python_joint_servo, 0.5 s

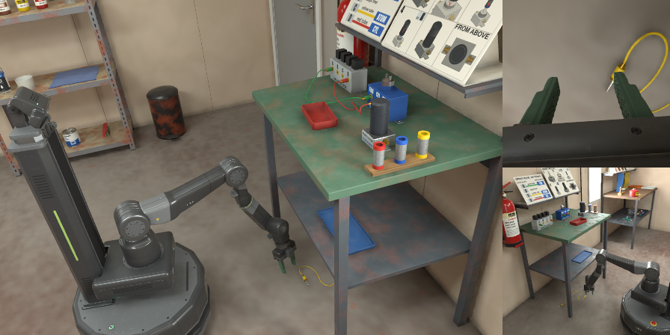R joints -19 89 62 -24 27 93, 654 100 98, 11 -16 -98, 79 61 0, 59. Torso joints 10. Base. Camera 478 -1280 1570, 4 84 -54, 99 -12 -11
arm.servo_j([-0.336, 1.559, 1.084, -0.418, 0.474, 1.622])
arm.gripper.move(0.059)
torso.move(0.010)
base.move(0.000, 0.000, 0.000)

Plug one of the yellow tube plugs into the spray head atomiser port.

arm.servo_j([-0.367, 1.682, 0.910, -0.517, 0.631, 2.064])
arm.gripper.move(0.055)
